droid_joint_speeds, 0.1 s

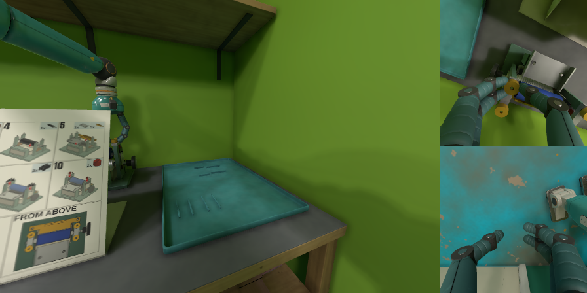R joints -1 34 -76 53 -31 -18 37, -83 -337 347, 0 0 -100, 34 94 0, 33, tips 0 -26 146, 12 24 147, -12 24 147. L joints 105 124 -108 75 -70 80 148, 261 720 973, 0 0 -100, -100 3 0, 16, tips 0 16 146, 12 -18 146, -12 -16 147. Torso joints 449. Base. Head 46 11. Camera 170 67 1047, 68 70 -19, 72 -70 0

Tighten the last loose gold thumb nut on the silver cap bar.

[0.01, 0.03, 0.00, 0.06, 0.01, -0.03, -0.01, 0.74, 0.000, 0.000, 0.000, 0.000, 0.000, 0.000, 0.000, 0.000, 0.000, 0.20, 0.03, -0.09, -0.03, -0.07, 0.07, -2.07, 1.00, 0.000, 0.000, 0.000, 0.000, 0.000, 0.000, 0.000, 0.000, 0.000, -0.008, 0.000, 0.000, 0.00, 0.00, 0.00]
